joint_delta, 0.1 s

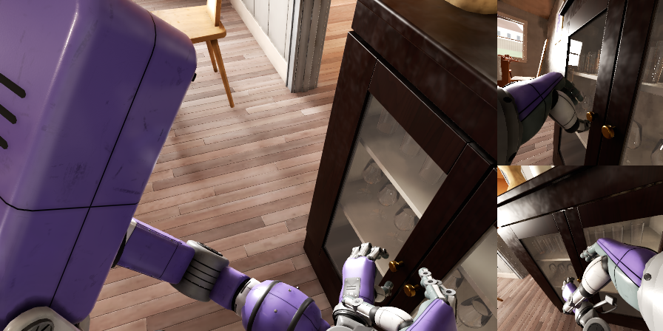R joints 83 35 -24 128 -130 74 -107, 566 -38 827, 11 76 -64, 99 -5 11, 96, tips 15 -12 123, 21 106 124, 4 106 125, -13 107 122. L joints 77 -3 -53 73 125 97 -53, 680 56 631, 80 20 -57, -12 -87 -47, 43, tips 15 -18 124, 21 -76 125, 4 -76 125, -12 -77 122. Torso joints 155. Camera 317 -173 1314, 20 64 -74, 95 -31 -1

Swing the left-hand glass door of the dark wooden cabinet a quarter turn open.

R500500500500500500500500 L546505459420561484562500t501500500i500500500r500501500
